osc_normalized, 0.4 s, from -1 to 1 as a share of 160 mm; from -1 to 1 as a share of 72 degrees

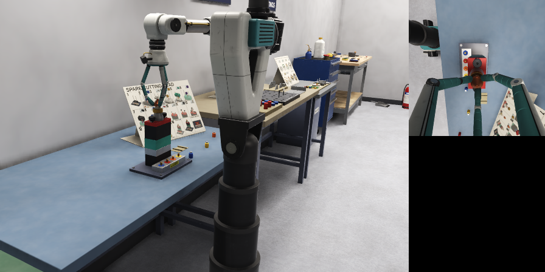R 436 -191 261, 0 0 -100, 87 -50 0, 21, tips 0 -17 199, 16 7 199, -13 10 199. Base. Camera -382 926 548, 46 -84 -29, -87 -49 3

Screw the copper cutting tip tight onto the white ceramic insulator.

[0.001, 0.000, 0.001, 0.001, 0.001, -0.123, 0.93, 0.000, 0.000, 0.000, -0.007, 0.012, -0.001, -0.011, -0.012, -0.001, 0.000, 0.000, 0.000]
